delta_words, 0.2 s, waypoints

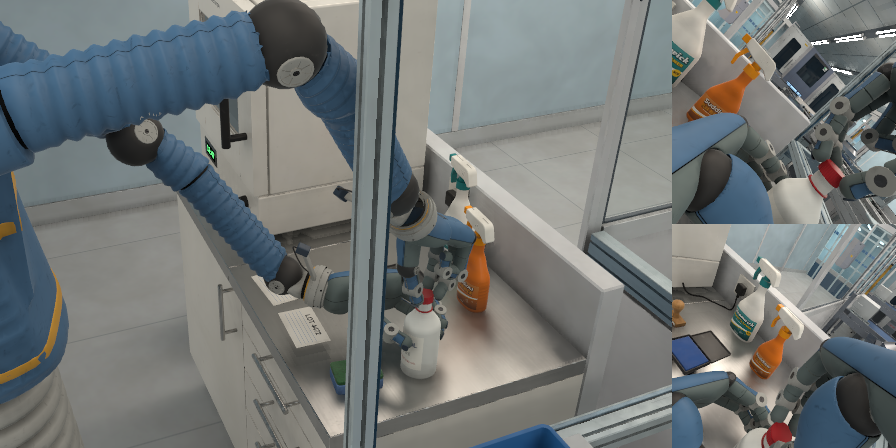R 191 948 1346, 0 100 0, 71 0 70, 22, tips 26 51 197, 42 101 199, 10 98 198, -18 69 90. L 191 1051 1354, 58 21 -79, -80 1 -59, 63, tips 27 -27 198, 37 -116 200, 7 -116 199, -22 -115 194. Camera 1143, 1 51 86, 100 -2 0

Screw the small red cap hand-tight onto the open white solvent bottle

R down 5 tipaway 0 close 15t502517495i498489497m500493497r500500500 L right 0 tipaway 0 close 15t501469494i500518497m500509498r500505499
